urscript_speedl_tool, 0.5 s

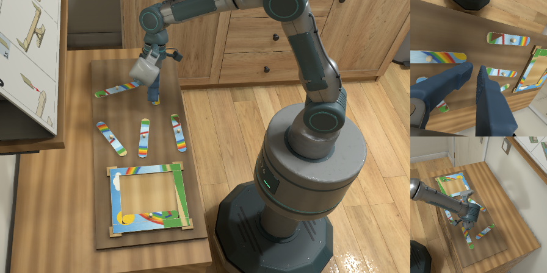R -52 1073 988, 0 93 -36, 2 -36 -93, 14. Camera 1143, 8 78 62, 99 -10 0

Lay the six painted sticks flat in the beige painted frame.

speedl(in_tool([-0.005, -0.147, -0.010, 0.02, 0.08, -0.23]), a=5)
rq_move(216)
